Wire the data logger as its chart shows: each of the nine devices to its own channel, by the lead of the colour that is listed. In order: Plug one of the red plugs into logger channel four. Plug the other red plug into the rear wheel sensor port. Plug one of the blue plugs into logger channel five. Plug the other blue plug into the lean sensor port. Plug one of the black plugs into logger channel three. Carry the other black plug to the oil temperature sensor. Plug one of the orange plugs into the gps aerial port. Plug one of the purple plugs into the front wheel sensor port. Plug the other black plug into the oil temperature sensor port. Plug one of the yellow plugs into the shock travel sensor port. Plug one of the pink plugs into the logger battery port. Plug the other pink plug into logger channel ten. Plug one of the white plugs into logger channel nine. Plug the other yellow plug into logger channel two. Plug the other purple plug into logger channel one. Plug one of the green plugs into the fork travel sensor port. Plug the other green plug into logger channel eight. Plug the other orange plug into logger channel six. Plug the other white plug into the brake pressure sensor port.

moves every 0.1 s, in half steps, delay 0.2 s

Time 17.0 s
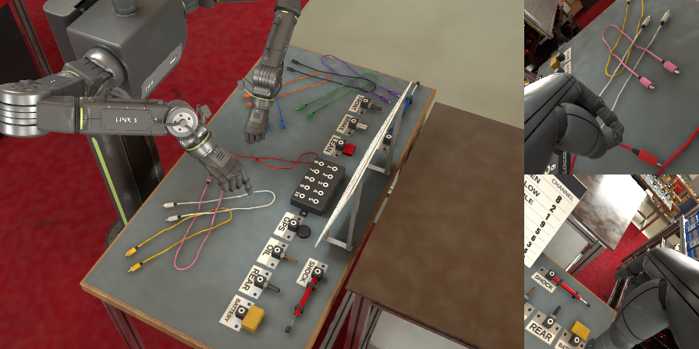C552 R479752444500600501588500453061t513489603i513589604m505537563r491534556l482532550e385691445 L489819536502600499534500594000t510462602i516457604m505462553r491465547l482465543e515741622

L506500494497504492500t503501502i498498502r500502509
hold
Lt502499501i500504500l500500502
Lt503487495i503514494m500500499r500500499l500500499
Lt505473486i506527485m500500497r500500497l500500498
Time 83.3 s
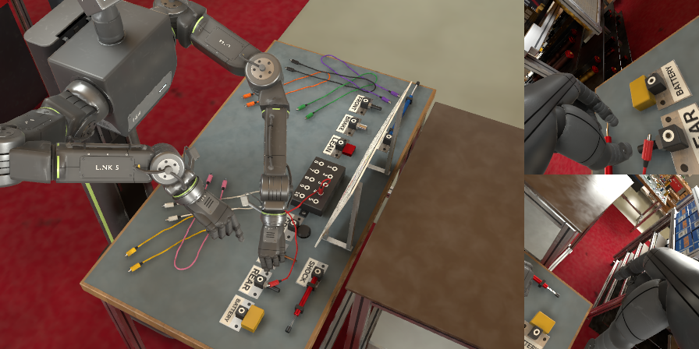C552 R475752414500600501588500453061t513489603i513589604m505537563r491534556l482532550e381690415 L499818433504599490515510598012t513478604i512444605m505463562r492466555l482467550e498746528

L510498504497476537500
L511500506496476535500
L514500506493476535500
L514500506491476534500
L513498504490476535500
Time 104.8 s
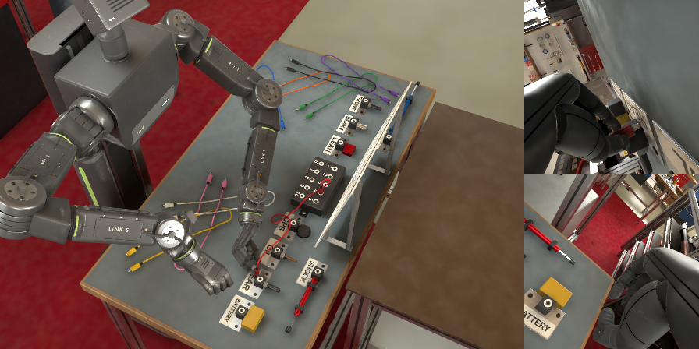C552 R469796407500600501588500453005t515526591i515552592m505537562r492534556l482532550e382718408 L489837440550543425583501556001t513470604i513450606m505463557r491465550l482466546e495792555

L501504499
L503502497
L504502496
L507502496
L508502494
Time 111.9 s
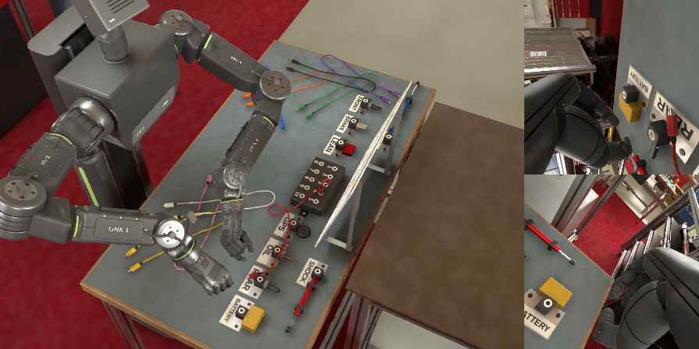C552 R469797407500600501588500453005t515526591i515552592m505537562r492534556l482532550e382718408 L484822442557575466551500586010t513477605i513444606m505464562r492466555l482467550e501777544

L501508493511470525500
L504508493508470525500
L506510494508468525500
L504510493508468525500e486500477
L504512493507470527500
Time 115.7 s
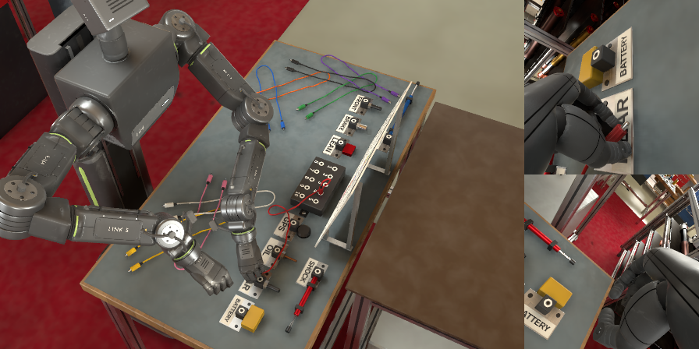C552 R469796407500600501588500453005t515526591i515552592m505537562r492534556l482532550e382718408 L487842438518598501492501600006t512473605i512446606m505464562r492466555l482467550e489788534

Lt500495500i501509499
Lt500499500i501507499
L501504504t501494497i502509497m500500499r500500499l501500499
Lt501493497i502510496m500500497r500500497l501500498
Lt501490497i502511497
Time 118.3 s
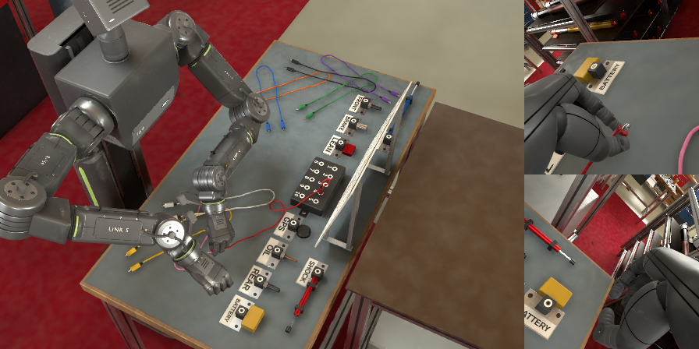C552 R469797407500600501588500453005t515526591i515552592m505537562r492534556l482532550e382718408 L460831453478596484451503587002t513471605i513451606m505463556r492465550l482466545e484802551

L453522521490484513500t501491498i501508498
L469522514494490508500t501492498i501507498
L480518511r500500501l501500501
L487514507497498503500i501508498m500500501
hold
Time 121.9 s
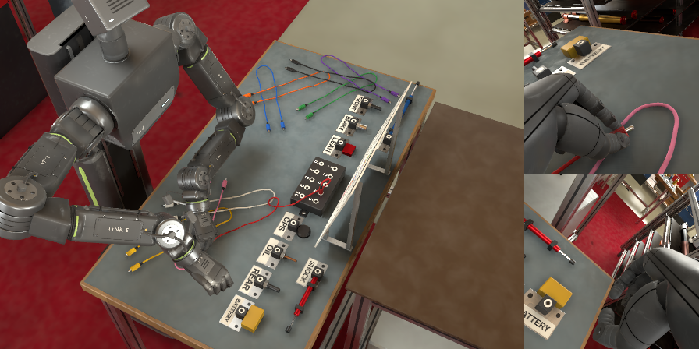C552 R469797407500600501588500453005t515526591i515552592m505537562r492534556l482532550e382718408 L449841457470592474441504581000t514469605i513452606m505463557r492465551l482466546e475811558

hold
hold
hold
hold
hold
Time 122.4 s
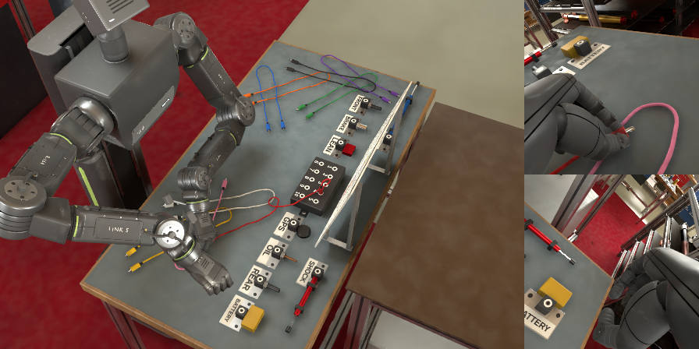C552 R469797407500600501588500453005t515526591i515552592m505537562r492534556l482532550e382718408 L449841457470592474441504581000t514469605i513452606m505463557r492465551l482466546e475811558

hold
hold
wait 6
Lt499494498
hold
hold
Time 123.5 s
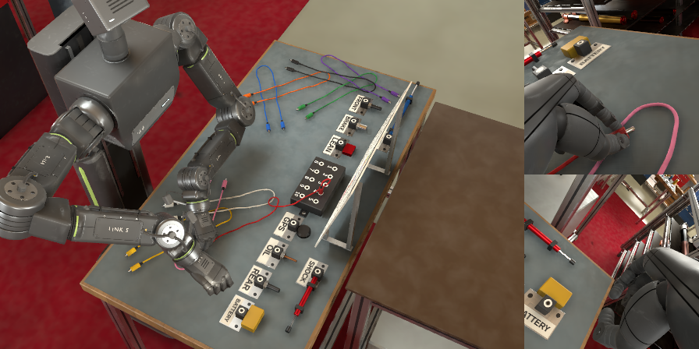C552 R469797407500600501588500453005t515526591i515552592m505537562r492534556l482532550e382718408 L449841457470592474441504581000t514469605i513452606m505463557r492465551l482466546e475811558

hold
hold
hold
hold
Lt502494498
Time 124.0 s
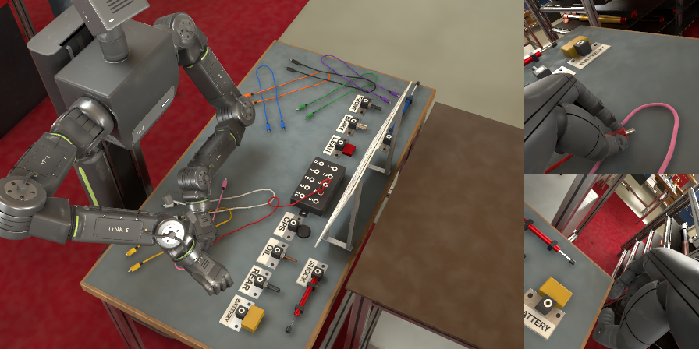C552 R469797407500600501588500453005t515526591i515552592m505537562r492534556l482532550e382718408 L449841457470592474441504581000t512469604i513452606m505463557r492465551l482466546e475811558

hold
hold
hold
hold
Lt501495499i501505499
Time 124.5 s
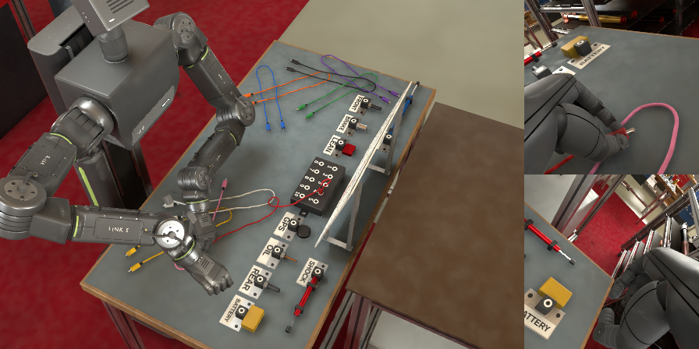C552 R469797407500600501588500453005t515526591i515552592m505537562r492534556l482532550e382718408 L449841457470592474441504581000t513469604i513452606m505463557r492465551l482466546e475811558

Lt500498500i500502500
Lt500501500i500499500
Lt500502500
Li500498499
Lt500502500i499496500
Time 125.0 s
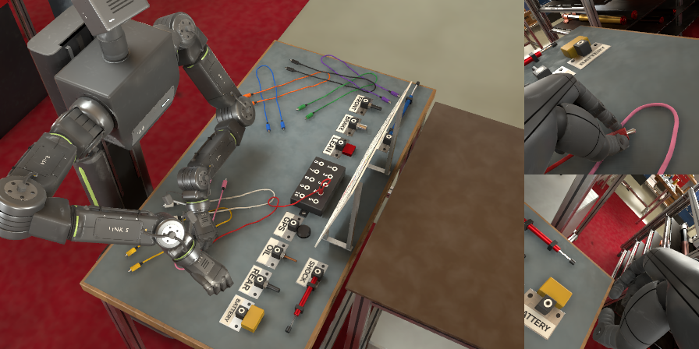C552 R469797407500600501588500453005t515526591i515552592m505537562r492534556l482532550e382718408 L449841457470592474441504581001t513471605i513452607m505463557r492465551l482466546e475811558

Lt500505500i498488500m500500501r500500501l500500501
Lt500508500i499487498m500500503r500500502
Lt500506500i499493498m500500504r500500503l500500501
Lt500502500i500499499m500500502r500500502l500500501
Lt500498500m500500502r500500502l500500501
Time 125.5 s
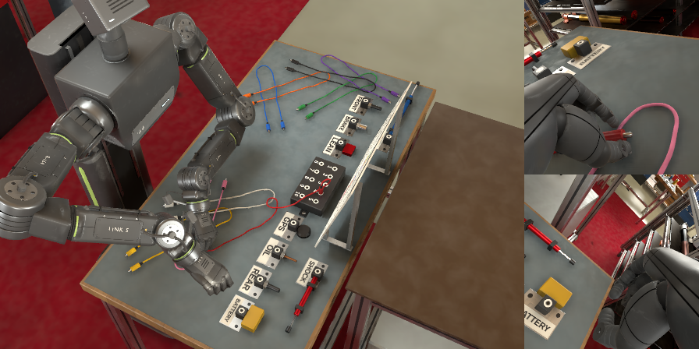C552 R469797407500600501588500453005t515526591i515552592m505537562r492534556l482532550e382718408 L449841457470592474441504581012t512478605i512443606m505463559r492465552l482466547e475811558

Ll500500501
Li500502500l500500501
Lm500500501r500501501l500501502
Lr500501501
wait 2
L500500503
L501500504500500503500
L504498507497498506500
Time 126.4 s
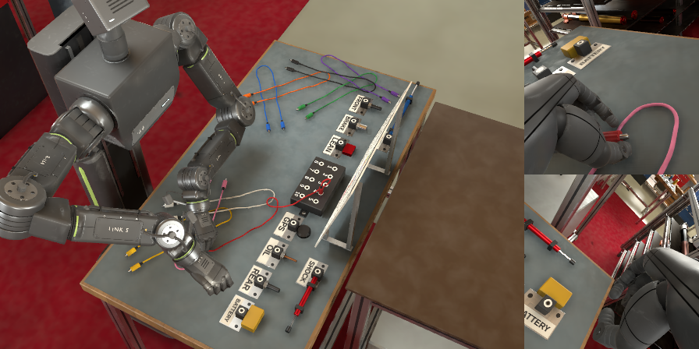C552 R469797407500600501588500453005t515526591i515552592m505537562r492534556l482532550e382718408 L449841457470592474441504581010t512477605i512444606m506464562r492466555l482467550e475811558

L506498508494498511500
L507500510493496516500
L507502510493496516500
L506504508493496516500
L506504508493498516500
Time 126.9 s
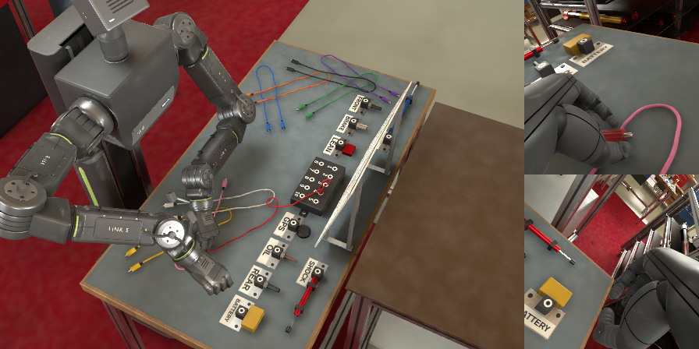C552 R469797407500600501588500453005t515526591i515552592m505537562r492534556l482532550e382718408 L450841458463588470439502579010t512477605i512445606m506464562r492466555l482467550e475811562

L507506507494498511500
L506506506
hold
hold
hold
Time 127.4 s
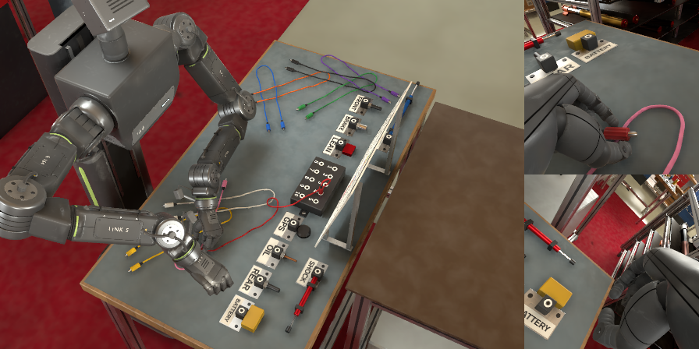C552 R469797407500600501588500453005t515526591i515552592m505537562r492534556l482532550e382718408 L451841459457584467438500579010t512477605i512445606m506464562r492466555l482467550e475812565

hold
L500500503500502500500
L500498503499506501500
L501496501499512501500
L503496500499520501500
L504498499499524501500
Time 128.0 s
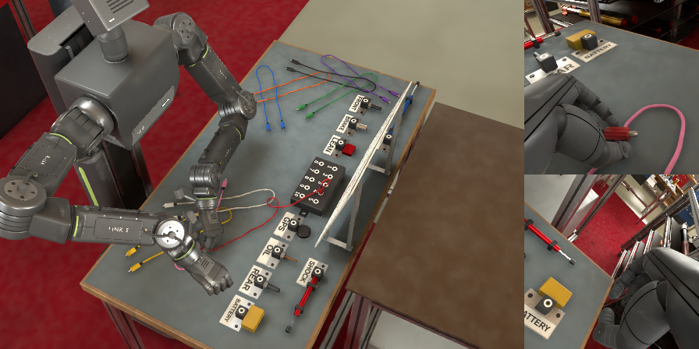C552 R469797407500600501588500453005t515526591i515552592m505537562r492534556l482532550e382718408 L451841459457584468440500580010t512477605i512444606m506464562r492466555l482467550e477811565

L504500499499528501500
L504502499499528501500e548462486
L503502500499530501500
L504502501499530501500
L506502500499530504500
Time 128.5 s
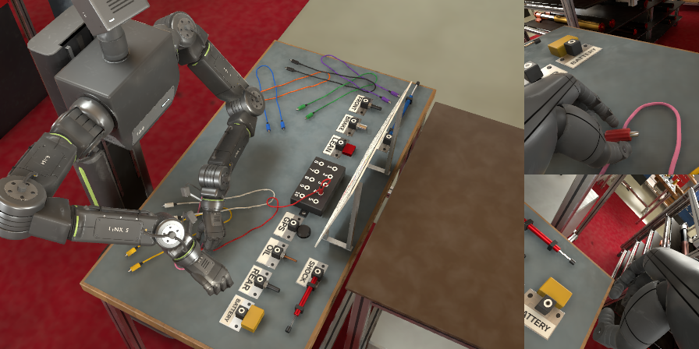C552 R469797407500600501588500453005t515526591i515552592m505537562r492534556l482532550e382718408 L451841459450583476456500590010t512477605i512445606m506464562r492466555l482467550e485804563

L506504500499528504500
L506504500500528503500
L504506499499528501500
L504506499499524501500
L503508500499518501500
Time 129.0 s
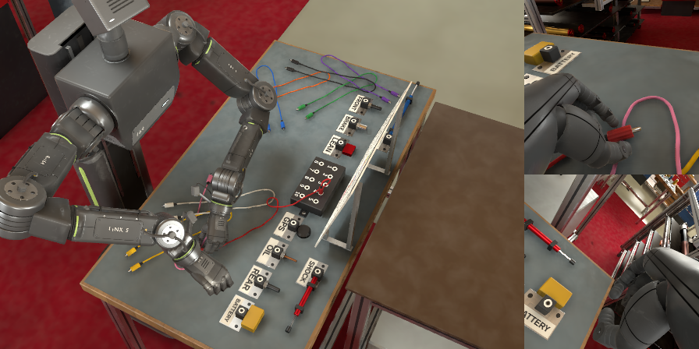C552 R469797407500600501588500453005t515526591i515552592m505537562r492534556l482532550e382718408 L452841459445582486475500597010t512477605i512445606m506464562r492466555l482467550e492798560

hold
L500504503500506500500
L500504503500502500500
hold
hold
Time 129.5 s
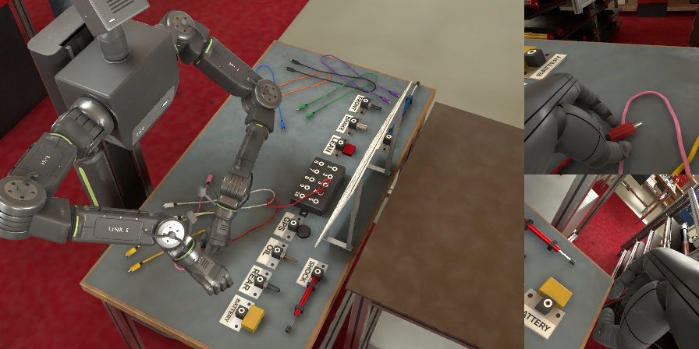C552 R469796407500600501588500453005t515526591i515552592m505537562r492534556l482532550e382718408 L453842459443582492487500599010t513477605i512445606m506464562r492466555l482467550e495794556

hold
Lt499501499
Lt499494500i501506500
Lt499495500
Li501507500
Lt499494500i500507500
Li500504500
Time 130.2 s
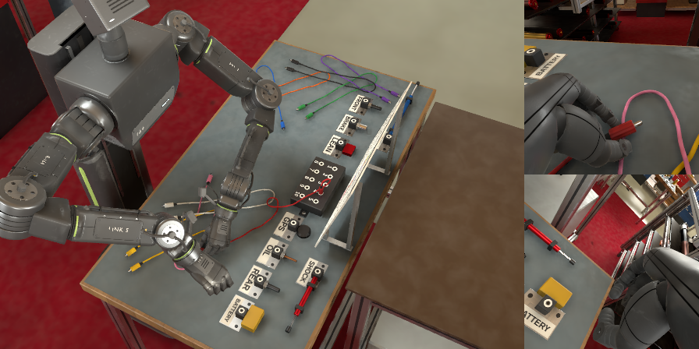C552 R469797407500600501588500453005t515526591i515552592m505537562r492534556l482532550e382718408 L453843459443582492487500599006t513474605i513448606m506464562r492466555l482467550e495794556

Lt499492498i501507498
Lt500486496i502513496m500500497r500500498l500500498
hold
L499502501r500500497
Lm500500497l501500498
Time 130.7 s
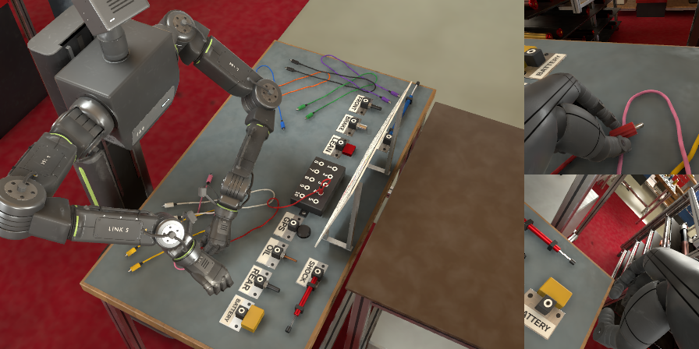C552 R469797407500600501588500453005t515526591i515552592m505537562r492534556l482532550e382718408 L453843459443582492487500599002t513473605i513452606m506463561r492466554l482467549e495794556

L499500501r500500498
hold
L500498503m500500497r500500498l500500498
L500494503t500489497i502510497
L500492503t500491498i501508498r500499499l500499499
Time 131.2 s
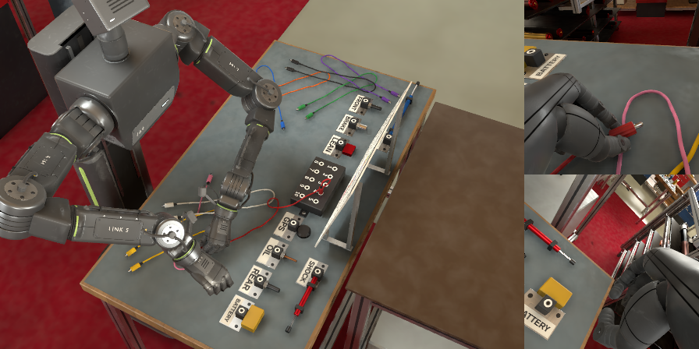C552 R469797407500600501588500453005t515526591i515552592m505537562r492534556l482532550e382718408 L453842459443582492487500599001t513472605i513453606m506463557r492466551l483467546e495793556

L499490501m500500501l500499500
L499492501
Ll500500501
hold
L500500503
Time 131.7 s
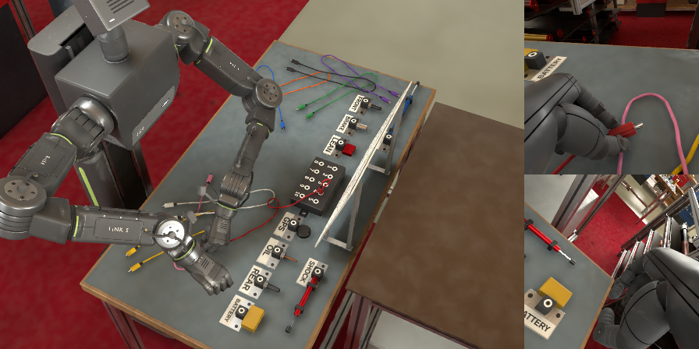C552 R469797407500600501588500453005t515526591i515552592m505537562r492534556l482532550e382718408 L453841459443582492487500599002t512472606i513453607m506463556r492466550l482466545e495793556

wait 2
L500496503
L500488503500502497500
L501476499500504494500
L504468496501506490500
L507462493501510484500
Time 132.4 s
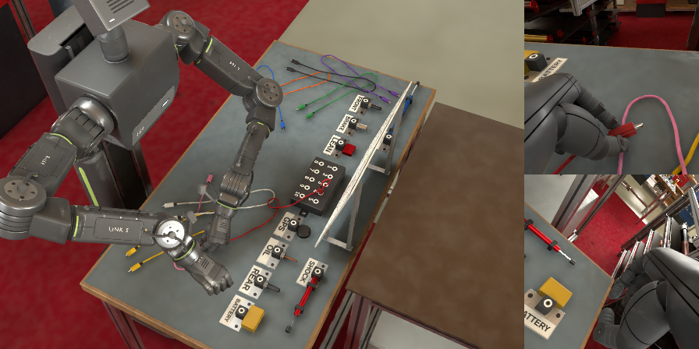C552 R469797407500600501588500453005t515526591i515552592m505537562r492534556l482532550e382718408 L453839459444582493488500599002t512472606i513453607m506463556r492466550l482466546e496792556

L513462490501514476500
L517464489501518470500
L520466489500520466500
L520470489499520465500
L518474487497522463500e516450465
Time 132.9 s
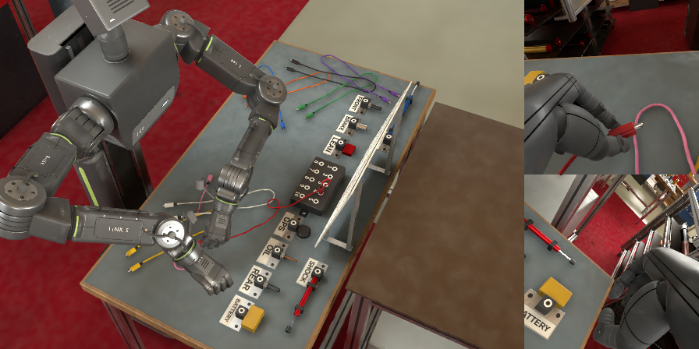C552 R469797407500600501588500453005t515526591i515552592m505537562r492534556l482532550e382718408 L456831457457590498497501600002t512472606i513453606m506463556r492466550l482466546e500784551

L518478487497522463500
L518480487497522463500
L520482489494522463500
L520484489493522465500
L521486490492522463500
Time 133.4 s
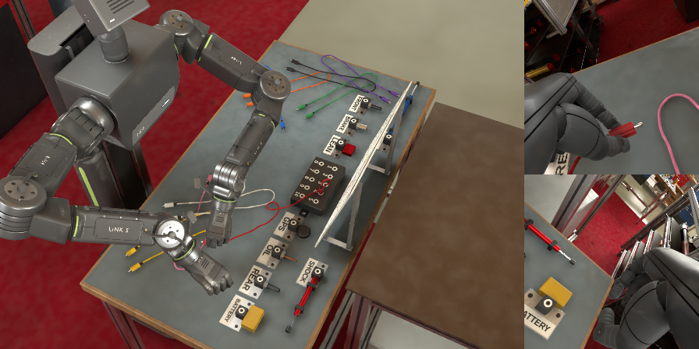C552 R469797407500600501588500453005t515526591i515552592m505537562r492534556l482532550e381718408 L461826453483598501514501599002t512472606i513453606m506463556r492466550l482466546e502775544

L520486489490520465500
L520488489490520465500
L518492490489520466500
L520492492486522466500
L520492492486522466500
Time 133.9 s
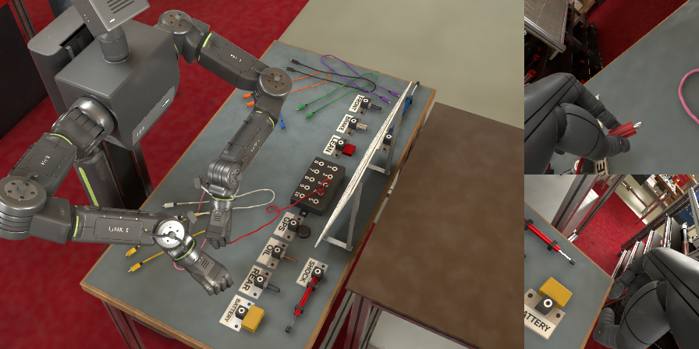C552 R469797407500600501588500453005t515526591i515552592m505537562r492534556l482532550e381718408 L466823450510599495530502595002t512472606i513453606m506463556r492466550l482466546e503770541

L521492493483522466500
L521494490483522466500
L523496492482522467500
L523498492482522467500e506488506
L524498490480520469500
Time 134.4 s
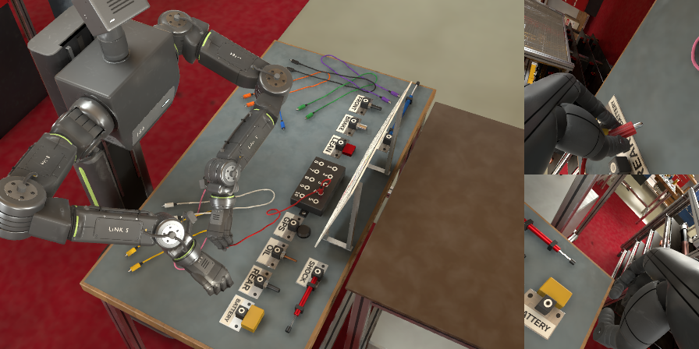C552 R469797407500600501588500453005t515526591i515552592m505537562r492534556l482532550e381718408 L471821448530594482544503590002t512472606i513453606m506463556r492466550l482466546e504768541

L523500489479520470500
L523502489479522470500
L523502489477522472500
L525502489477522472500
L528504489475520472500
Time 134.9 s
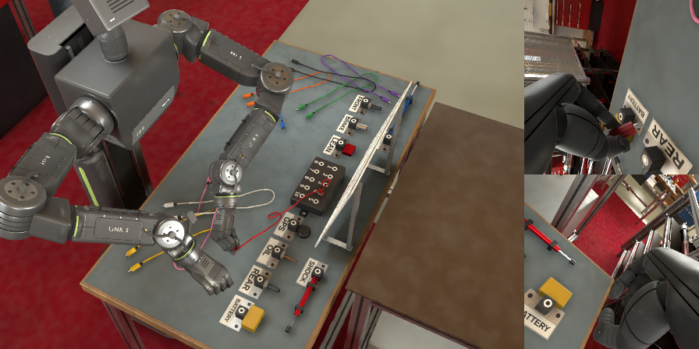C552 R469797407500600501588500453005t515526591i515552592m505537562r492534556l482532550e382718408 L477820444548579461561503580002t512472606i513453606m506463556r492466550l482466546e505769544

L527506487473520473500
L528510486472522474500
L530514484472522474500
L533518482472522477500t501490497m500500501r500500501
L531526480473520479500t501489497i501509497
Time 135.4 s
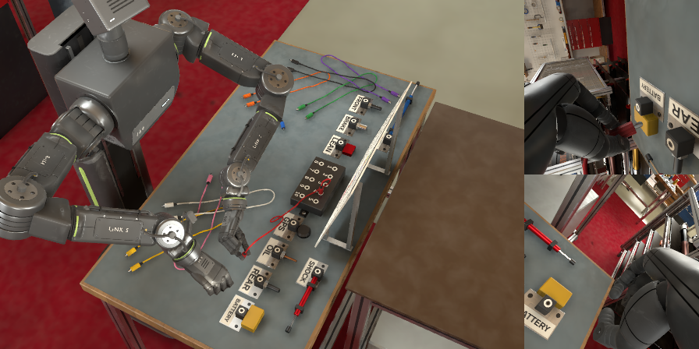C552 R469797407500600501588500453005t515526591i515552592m505537562r492534556l482532550e382718408 L484820440554558439573504568001t512472606i513453606m506463556r492466550l482466546e504776549

L531532477476518482500t501488497i502510497m500500499r500499499l500500499
L525536480480512486500t501488496i502511496
L520534483487508490500t501487496i502512496m500500498r500499498l500499498
L513528487492504494500m500499498r499499498
L508520492t501490497i502510497
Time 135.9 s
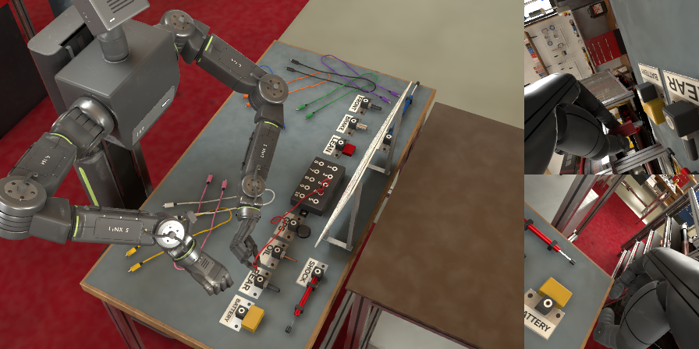C552 R469797407500600501588500453005t515526591i515552592m505537562r492534556l482532550e382718408 L490824434551540424582504557000t513471605i514453607m506463556r492465550l482466545e499786551

Lt500493498i501508498m500499500r499500500
Lm500500502r500501501l500501501
L499502501i501509497m500501502r500501502
Lm500501502l500501502
hold
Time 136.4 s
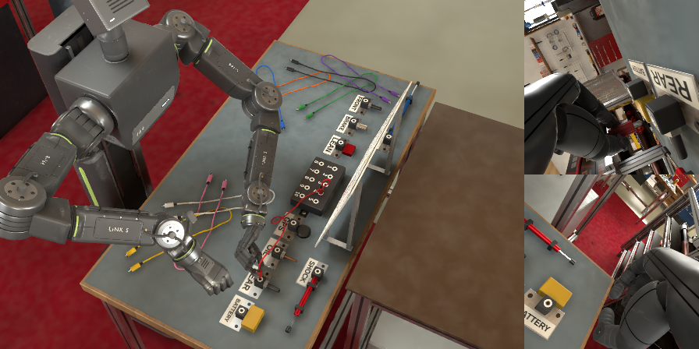C552 R469797407500600501588500453005t515526591i515552592m505537562r492534556l482532550e382718408 L492828432551536422583504556001t513471605i513453607m506462555r491465549l482465544e495790550

hold
L500502503
L500504503
L499506504
L499508504
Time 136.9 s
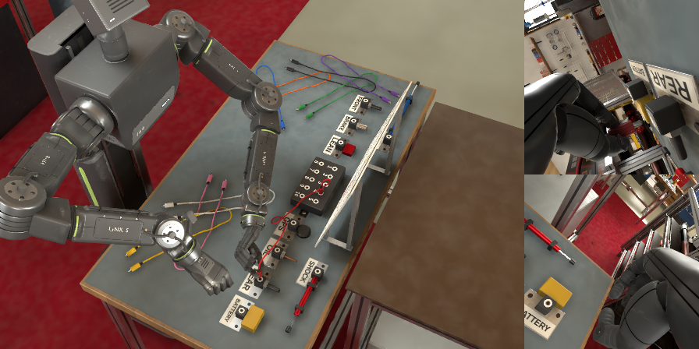C552 R469797407500600501588500453005t515526591i515552592m505537562r492534556l482532550e382718408 L492828432551536422583504556000t513471605i513453606m506463557r491465550l482466546e495791550

L500508506
L501508504
hold
hold
hold
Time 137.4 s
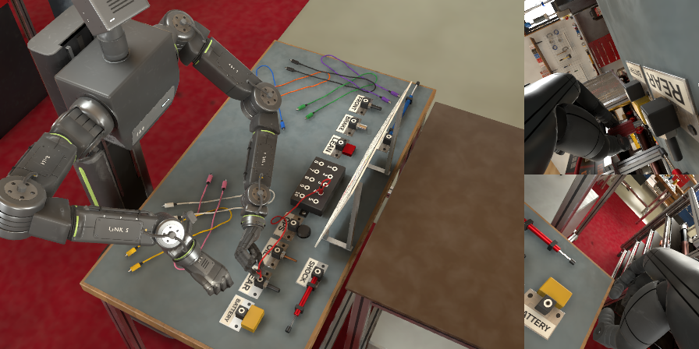C552 R469797407500600501588500453005t515526591i515552592m505537562r492534556l482532550e382718408 L492830433551536422583504556000t513471605i514454606m506463557r491465550l482466546e494792550

hold
hold
hold
hold
L501500501
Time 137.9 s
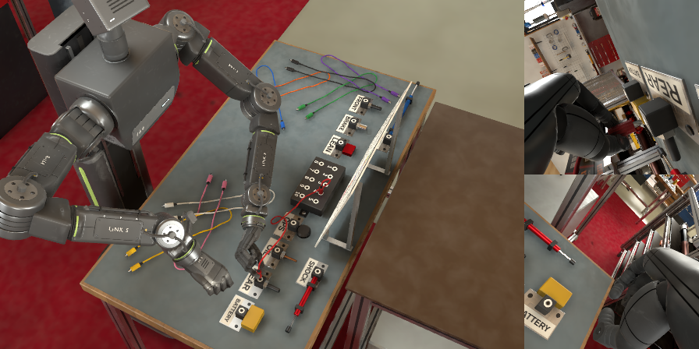C552 R469797407500600501588500453005t515526591i515552592m505537562r492534556l482532550e382718408 L492830433551536422583504556000t513471605i514454606m506463557r491465550l482466546e494792550

hold
L503502503
L501504504
L500506503
L499508501
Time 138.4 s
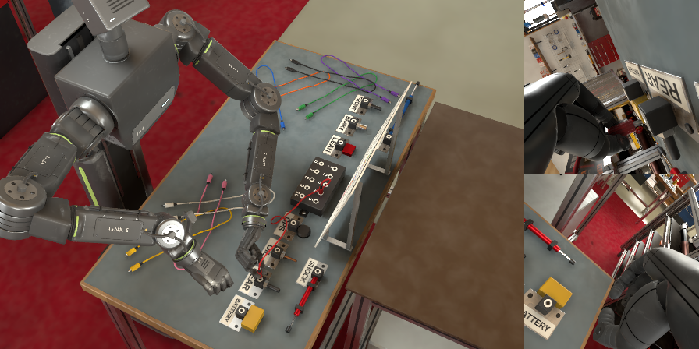C552 R469797407500600501588500453005t515526591i515552592m505537562r492534556l482532550e382718408 L492830433551536422583504556000t513471605i514454606m506463557r491465550l482466546e494792550

L497508500
L500510500
hold
hold
Lt502493498l501500500
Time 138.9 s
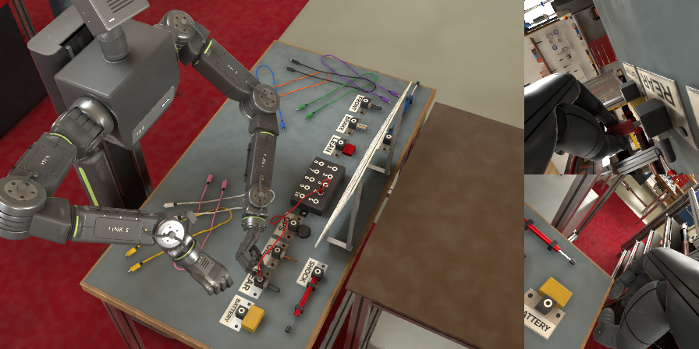C552 R469796407500600501588500453005t515526591i515552592m505537562r492534556l482532550e382718408 L492831432551536422583504556000t511470605i514455606m506463557r491465550l482466546e493793550

Lt503492498i501507498
Lt503491497i501508497m500500499l501500499
Lt503490497i502509497r500500499
Lt503489497i502510496m500500498r500499498l500499498
Lm500500498
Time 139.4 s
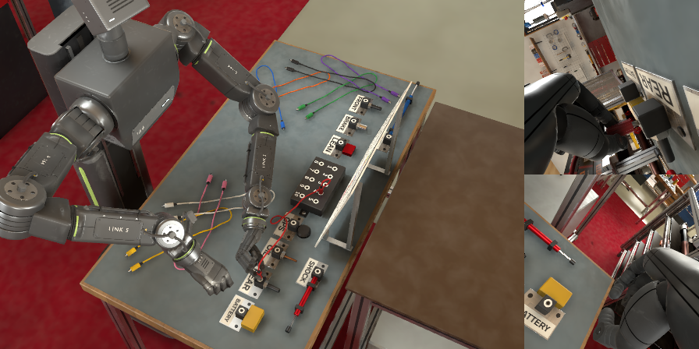C552 R469797407500600501588500453005t515526591i515552592m505537562r492534556l482532550e382718408 L492832432551536422583504556000t512469605i514455606m506463556r491465550l482466545e493793550

Lt503488496i502512495r500499498
L500506503t504483494i503517493m500499498
L503508503l500500499
L501508501i503517493
L500510503r500500499
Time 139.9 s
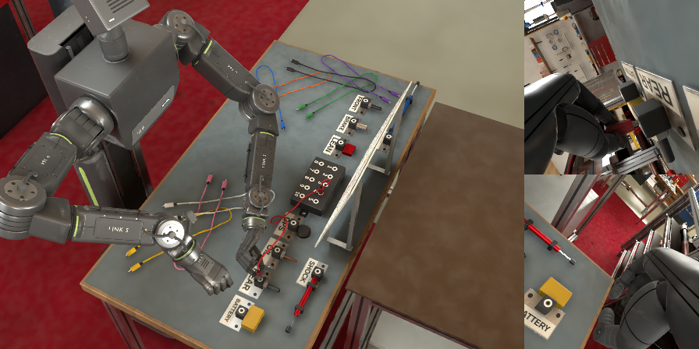C552 R469797407500600501588500453005t515526591i515552592m505537562r492534556l482532550e382718408 L492832432551536422583504556000t512468604i514455605m506463554r491464548l482465544e493793550

L500512503
L501512504
L501512504
L500514503
Lt507484494
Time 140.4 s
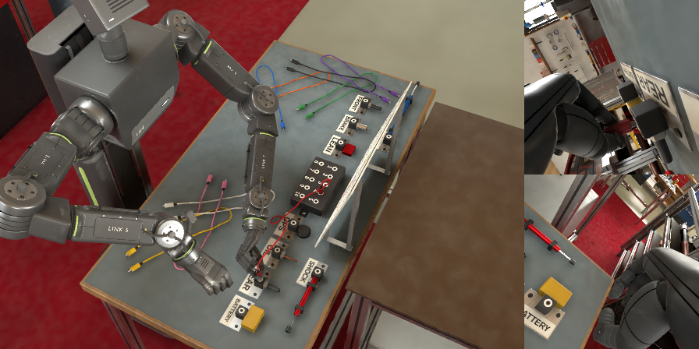C552 R468796407500600501588500453005t515526591i515552592m505537562r492534556l482532550e382718408 L492832432551536422583504556000t510467604i514455606m506462553r491464547l482465543e492794550

hold
hold
Lt509483493i504520491
L503510503t509481492i504521490
hold
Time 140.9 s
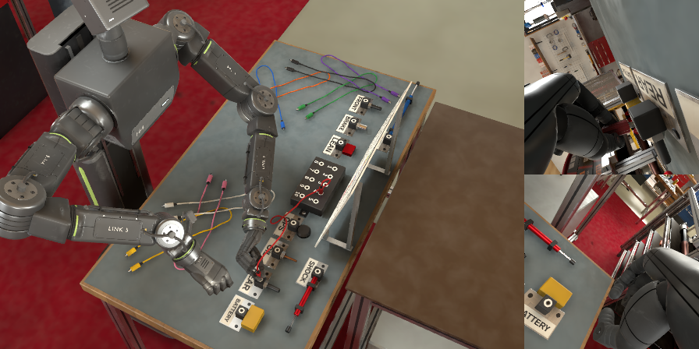C552 R469797407500600501588500453005t515526591i515552592m505537562r492534556l482532550e382718408 L492833432551536422583504556000t509467604i514455606m506462553r491464547l482465543e492794549

L503512503t509481492i504522489
Li504521490
L500514503t510481492
hold
hold
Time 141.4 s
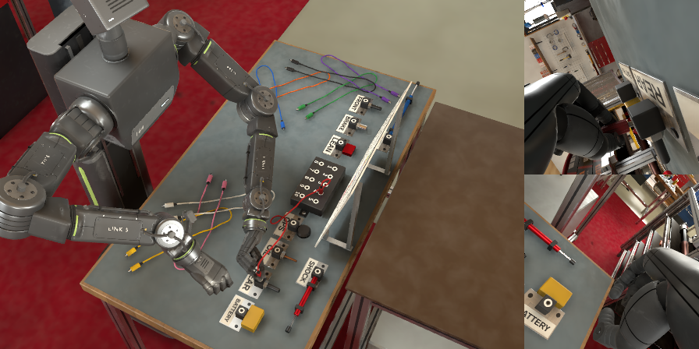C552 R468796407500600501588500453005t515526591i515552592m505537562r492534556l482532550e382718408 L493833432551536422583504556000t510466604i514456606m506462553r491464547l482465543e492794549

L501512504
hold
hold
L501508504
L501506504t511481491i504520490
L501504504
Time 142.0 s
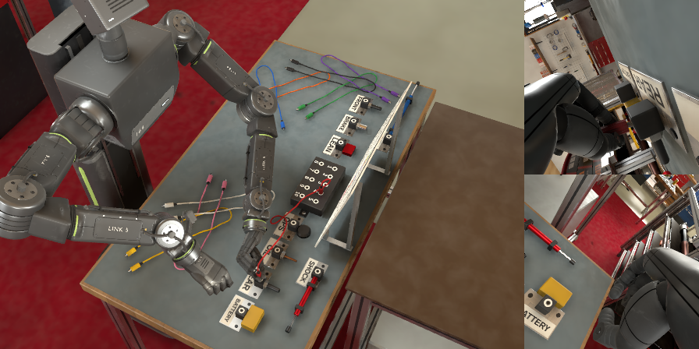C552 R468796407500600501588500453005t515526591i515552592m505537562r492534556l482532550e382718408 L493833432551536422583504556000t510466604i514456605m506462553r491464547l482465543e492794549

L501504501
hold
L501504501
hold
hold
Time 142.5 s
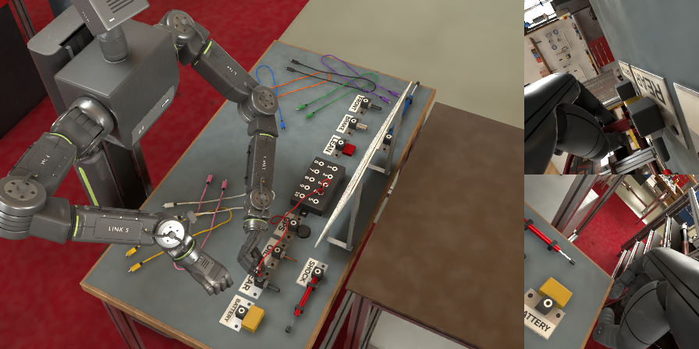C552 R469796407500600501588500453005t515526591i515552592m505537562r492534556l482532550e382718408 L493833432551536422583504556000t512466604i514457605m506462553r491464547l482465543e492793549

hold
Lt506485495i503514494
L499504501t502495498i501505498
Lt500501500i500499500
Li500499500
L499502504t501501500i500498500
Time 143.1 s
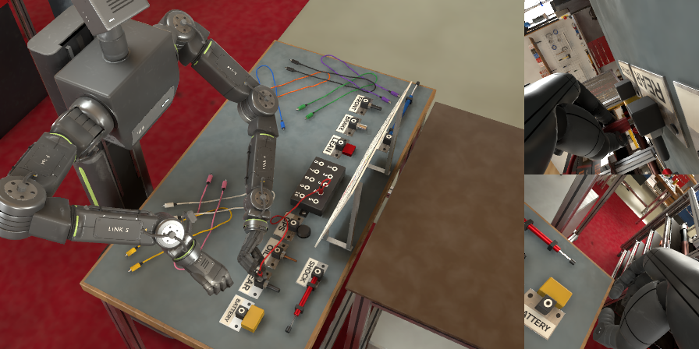C552 R469796407500600501588500453005t515526591i515552592m505537562r492534556l482532550e382718408 L493833432551536422583504556000t513467604i514457605m506462553r491464547l482465543e492793549

L499500507t501502500i500498500
L496498510t500505500i499493500m500500501r500501501l500500501
L491496511t500509500i499489499m500499503r500502503l501502502
L491496511t500507500i499488499m500501506r500501505l501501504
L494498511t500504500i499494500m500501503r500501503l500501503
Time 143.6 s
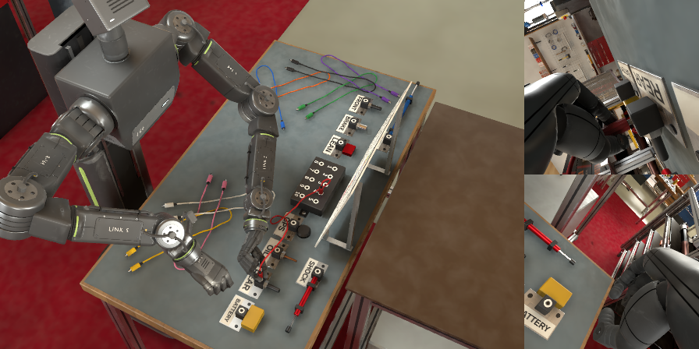C552 R469797407500600501588500453005t515526591i515552592m505537562r492534556l482532550e382718408 L493833432551536422583504556003t513472604i513451605m506462554r491465548l481465543e493793550

Li500499501m500502504r500500502l500500502
Lm500501503r500500502l500500501
Lm499500504l500500501
Li500501500m500500502r500500502l500500501
Lm500500502r500500502l500500501
